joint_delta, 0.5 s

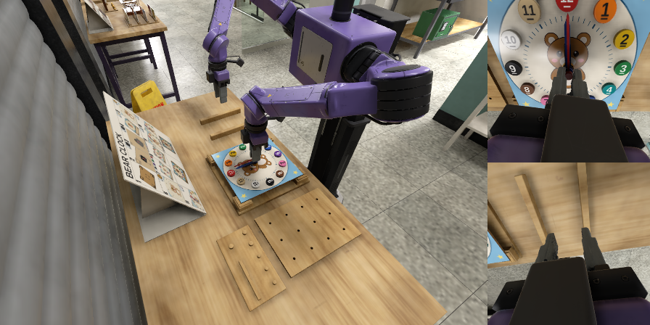R joints 130 27 48 109 99 74 -149, 459 -107 134, 0 0 -100, 17 -99 0, 40. L joints 123 52 46 121 -58 -78 81, 426 210 78, 0 0 -100, -2 -100 0, 12. Torso joints 731. Base. Camera 636 738 646, -21 -65 -73, -95 32 -2

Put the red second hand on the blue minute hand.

L493497495504486512508496 B500500500
